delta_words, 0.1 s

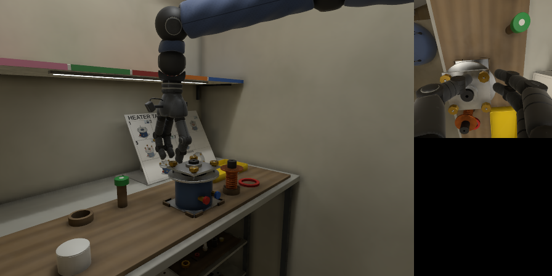R -101 171 711, -1 100 0, -65 -1 76, 42, tips 0 -33 177, 15 32 178, -15 32 178. Base. Camera 344, 0 17 99, 100 -1 0

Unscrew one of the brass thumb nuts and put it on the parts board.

R right 1 down 13 away 1 cw 1 close 1t500500500i500499500m500500500 B500500500
